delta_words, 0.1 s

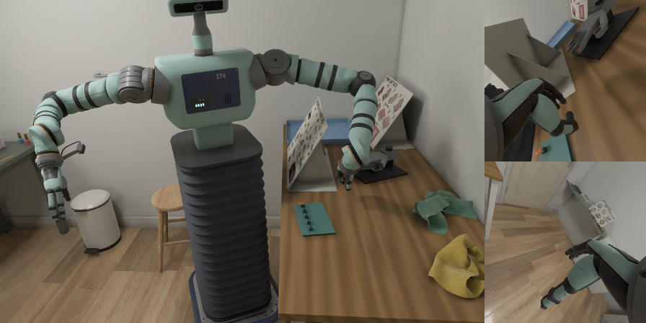R -524 454 765, 0 100 0, 27 0 -96, 81, tips 13 -10 103, 18 89 104, 3 90 105. L 308 601 1013, 0 100 5, 11 5 -99, 10, tips 15 -23 91, 14 -56 92, 6 -37 62. Base. Camera 676, -4 42 91, 100 8 0

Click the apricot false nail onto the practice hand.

R right 0 tipaway 0t500500500i500500500m500500500 L left 59 down 9 near 5 cw 2 close 1t500501500i500499500m500500500 B500500500
